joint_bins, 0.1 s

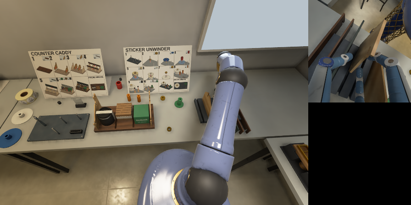R joints 25 64 2 52 -20 100 -112, 468 -272 95, -64 -5 -76, -4 100 -4, 40, tips 0 -27 147, 24 14 147, -25 14 147. Torso joints 486. Base. Camera 14 147 743, 60 -3 -80, -5 -100 0

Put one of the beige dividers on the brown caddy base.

128 128 128 128 128 128 128 56 128 130 128 126 127 128 129 127 128 128 128 128 128
